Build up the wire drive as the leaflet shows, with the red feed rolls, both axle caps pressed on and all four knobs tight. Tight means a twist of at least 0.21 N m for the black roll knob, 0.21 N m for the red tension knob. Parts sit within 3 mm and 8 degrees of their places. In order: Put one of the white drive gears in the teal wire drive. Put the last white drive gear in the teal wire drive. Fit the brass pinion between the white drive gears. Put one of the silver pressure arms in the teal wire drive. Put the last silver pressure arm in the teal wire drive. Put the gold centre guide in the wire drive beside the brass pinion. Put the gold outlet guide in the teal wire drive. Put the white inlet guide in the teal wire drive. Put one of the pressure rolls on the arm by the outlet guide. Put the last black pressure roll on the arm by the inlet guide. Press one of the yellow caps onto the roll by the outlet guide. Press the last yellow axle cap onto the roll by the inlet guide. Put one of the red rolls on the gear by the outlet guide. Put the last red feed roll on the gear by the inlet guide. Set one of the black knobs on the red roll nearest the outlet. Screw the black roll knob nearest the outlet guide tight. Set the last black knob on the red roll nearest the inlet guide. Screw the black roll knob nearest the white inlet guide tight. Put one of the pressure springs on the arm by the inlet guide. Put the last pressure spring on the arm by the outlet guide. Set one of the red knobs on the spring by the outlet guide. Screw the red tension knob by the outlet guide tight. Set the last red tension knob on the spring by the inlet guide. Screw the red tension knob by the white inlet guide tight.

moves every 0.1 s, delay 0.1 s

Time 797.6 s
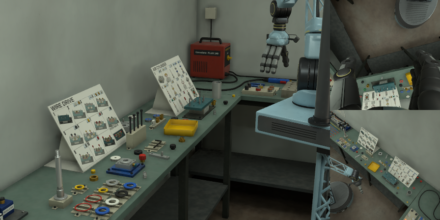C516 R638619847500600500435500424152t500408676i530590678m500590678r470590678e653486751

hold
B500500497
B500500489
B500500477
R501500500 B500500466
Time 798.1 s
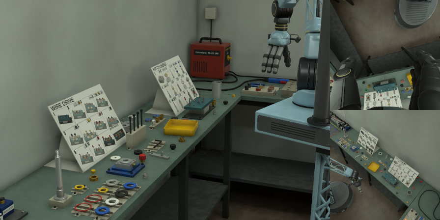C516 R643619847500600500432500426152t500408676i530590678m500590678r470590678e655486751

R502500500 B500500457
B500500448
B500500441
B500500435
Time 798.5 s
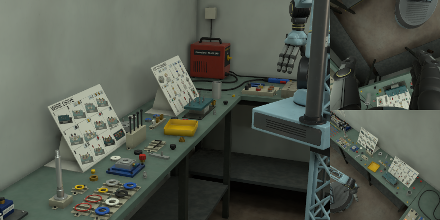C516 R668619847500600500422500438152t500408676i530590678m500590678r470590678e665486750

R501500500 B500500430
B500500427
B500500427
B500500428
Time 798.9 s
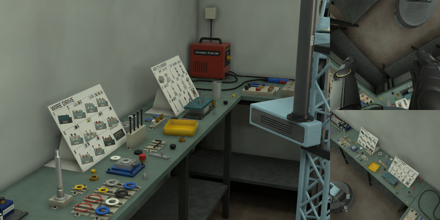C516 R702619839500600500410500456152t500408676i530590678m500590678r470590678e678486746

B500500431
B500500436
B500500442
B500500449
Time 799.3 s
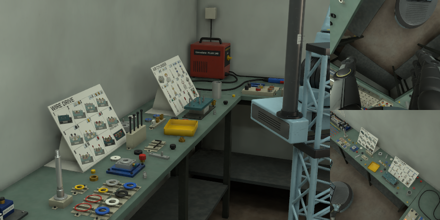C516 R728619828500600500404500473152t500408676i530590678m500590678r470590678e687486741

R499499500 B500500458
B500500469
R499500501 B500500480
R499500501 B500500490
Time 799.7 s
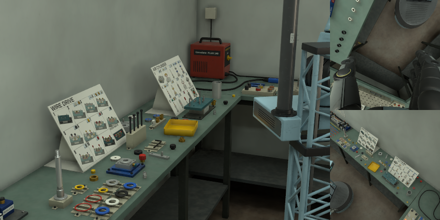C516 R745619818500600500401500484152t500408676i530590678m500590678r470590678e694486736

R498500501 B503500497
B511500500
B520500501
R500501502 B529500501
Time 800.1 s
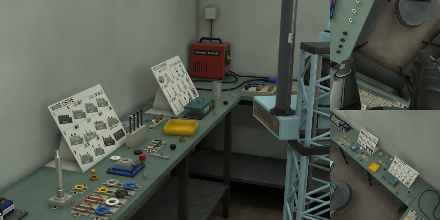C516 R744619821500600500401500485152t500408676i530590678m500590678r470590678e694486738

B538500500
B545500500
B551500500
B557500500
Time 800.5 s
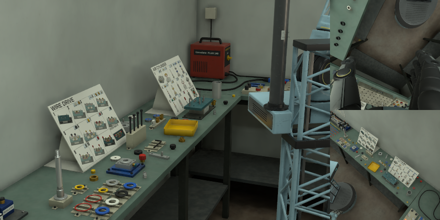C516 R741619841500600500401500485152t500408676i530590678m500590678r470590678e691486759

B563500499
B566500499
B568500499
B569500500
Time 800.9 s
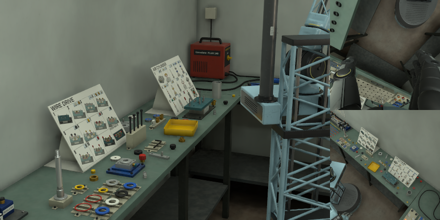C516 R738619866500600500401500485152t500408676i530590678m500590678r470590678e688486780

B569500500
B567500499
B564500499
B560500499
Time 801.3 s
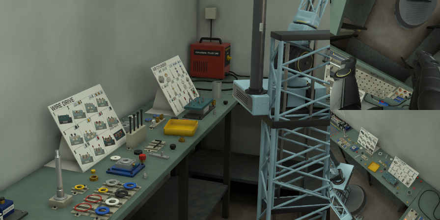C516 R733619898500600500401500485152t500408676i530590678m500590678r470590678e682486816

B555500499
B549500500
B541500500
B533500500
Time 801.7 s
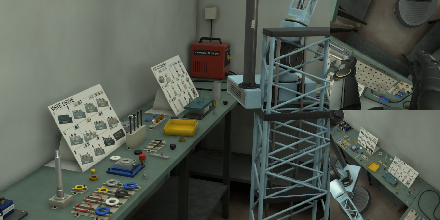C516 R730619920500600500401500485152t500408676i530590678m500590678r470590678e679486838

B525500500
B516500500
B507500500
B501500504
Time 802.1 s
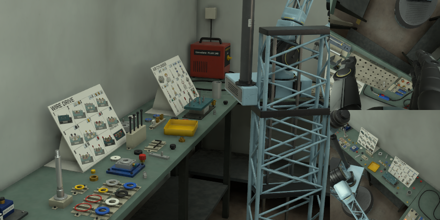C516 R729619927500600500401500485152t500408676i530590678m500590678r470590678e678486845

B500500513
B500500524
R498500502 B500500534
B499500542
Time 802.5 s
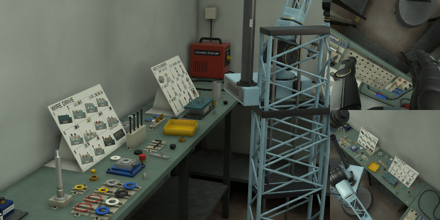C516 R723619932500600500402500480152t500408676i530590678m500590678r470590678e676486847

B499500550
B500500558
R499500501 B500500564
B500500569
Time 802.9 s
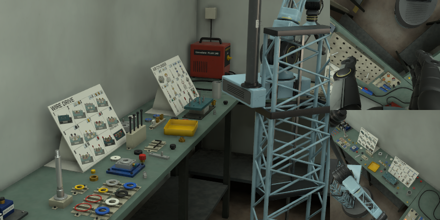C516 R696619946500600500407500463152t500408676i530590678m500590678r470590678e666486854

B500500572
B500500574
B500500574
B500500574
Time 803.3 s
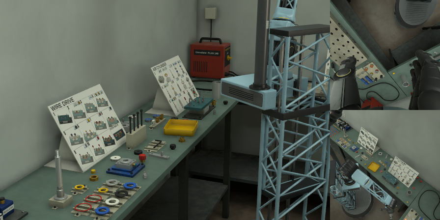C516 R661619955500600500418500443152t500408676i530590678m500590678r470590678e652486859

B500500571
B500500568
B500500563
B500500556
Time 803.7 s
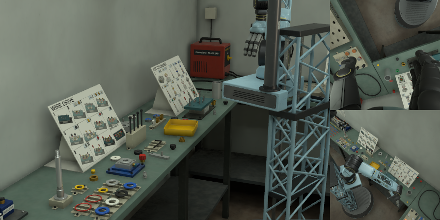C516 R628619957500600500432500427152t500408676i530590678m500590678r470590678e639486861

B500500548
B500500541
R501500500 B500500532
B500500522
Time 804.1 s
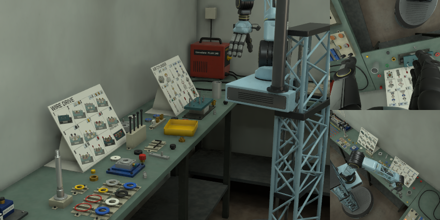C516 R609619955500600500441500420152t500408676i530590678m500590678r470590678e632486861

B500500511
R502500500
hold
hold
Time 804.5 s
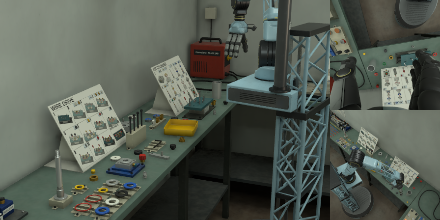C516 R605619954500600500443500418152t500408676i530590678m500590678r470590678e630486861

hold
hold
R500503500e500504500
R500510500e500510500
R500516500e500516500
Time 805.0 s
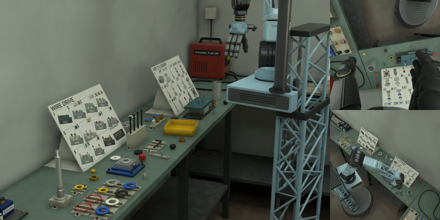C516 R606621954500600500443500418152t500408676i530590678m500590678r470590678e630488861

R500521500e500520501
R500526500e500522503
R500524500e500521502
R499520500e500520500
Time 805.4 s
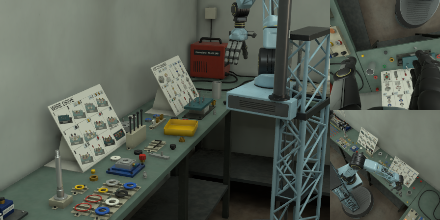C516 R606631954500600500443500418152t500408676i530590678m500590678r470590678e630495861

R499519499e500520499
R500520499e500520499
R500520500e500520499
R500520500e500521500
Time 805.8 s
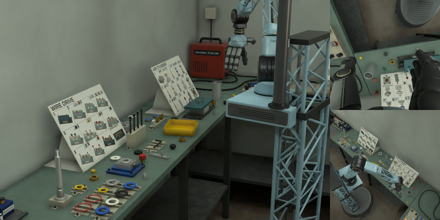C516 R605641954500600500443500418152t500408676i530590678m500590678r470590678e630506861

R500521500e500521500
R500520500e500520500
R500519500e500519500
R500519499e500519499
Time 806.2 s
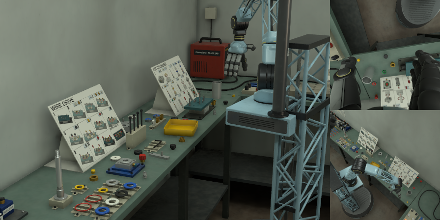C516 R605649954500600500443500418152t500408676i530590678m500590678r470590678e630513862

R500516499e500519498
R500510500e500515496
hold
hold
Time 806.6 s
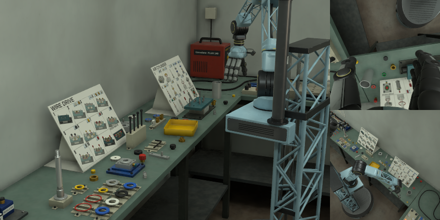C516 R605654954500600500443500418152t500408676i530590678m500590678r470590678e630521861

hold
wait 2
Ri500501500r500501500
Ri500508497r500508497
Ri500517491r500517491
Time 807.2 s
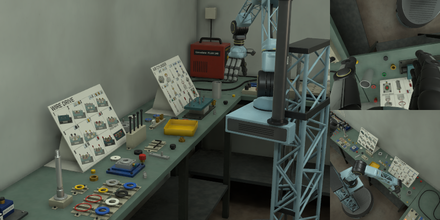C516 R605654954500600500443500418152t500408676i530591678m500590678r470591678e630521861

Ri500528483r500528483
hold
Ri500518487r500518487
Ri500509492r500509493
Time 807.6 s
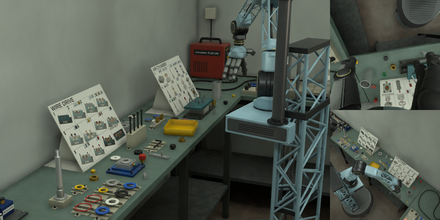C516 R605654954500600500443500418152t500407676i530618663m500590678r470618663e630521861

hold
Ri500502498r500502498
R499499499t500503500m500498500
R497497495t500506500m500494500
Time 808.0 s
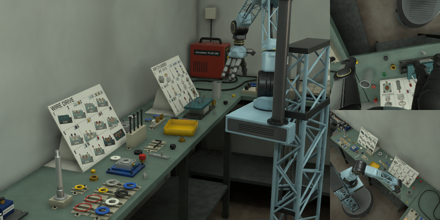C516 R605654954500600500443500418152t500407676i530624657m500590678r470623658e630521860

R491496489500503500500t500509500m500491500
R482497477500509500500t500510500m500490500
R474499466500514501500t500510499m500490499
R468499457500517501500t500509499m500490499
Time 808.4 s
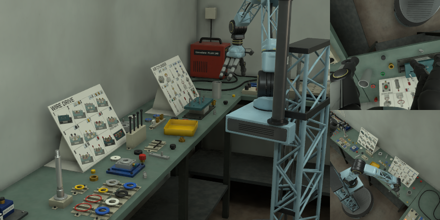C516 R601653949500600500438500422141t500416676i530624657m500581679r470622660e628519856

R464499452499519501500t500507500m500490500
R462499450499520501500t500506500m500490500
R462500451499519501500t500506500m500489500
R462500451499518502500t500507500m500488500
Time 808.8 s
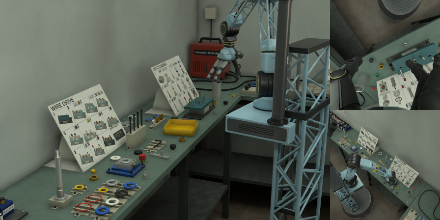C516 R586653928499600501418499443119t500426676i530624657m500568678r470622660e621514842

R463500451499518502500t500508500m500488500
R463500450499519501500t500508500m500488500
R463500450499519501500t500509499m500488499
R462500451499519502500t500509500m500489494
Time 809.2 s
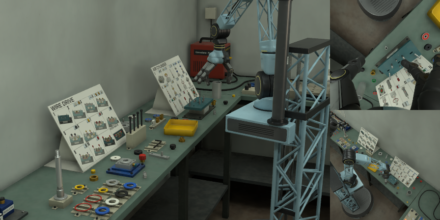C516 R568653904498600501404498472094t500434676i530624657m500552678r470622660e617510826

R462499451499518502500t500509500m500489489
R462500451499518502500t500509500m500494492
R462500451498519502500t500510500m500496493
R463500451498519502500t500509498m500497494
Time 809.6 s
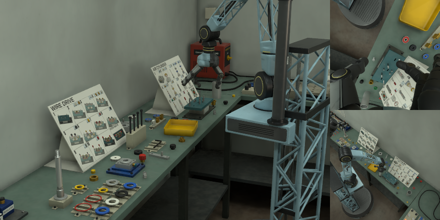C516 R551653882496600502400496501072t500444676i530624657m500540668r470622660e615509817

R462500452499518502500t500510493
R462500451499518502500t500511488
R462500451499519501500t500506492
R464500453499518501500t500505492
